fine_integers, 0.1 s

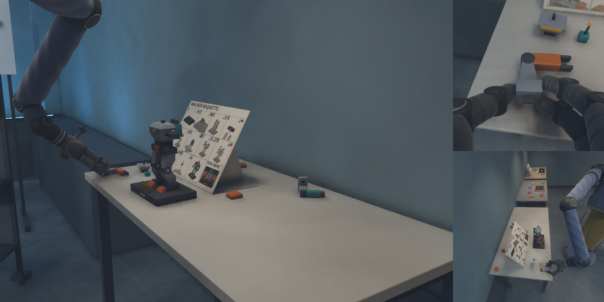R 910 -76 35, 53 -51 -68, -69 -72 0, 24, tips 0 -24 176, 15 23 178, -15 22 178. Base. Camera -554 -810 437, 96 16 -21, 17 -99 0
91028,-7632,3454,24464,-9789,10709,2441,0,-2443,17648,1517,2305,17788,-1517,2189,17813,0,0,0

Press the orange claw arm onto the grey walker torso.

91022,-7627,3523,24467,-9789,10712,828,0,180,16467,1517,456,17088,-1517,39,17014,-2,1,0
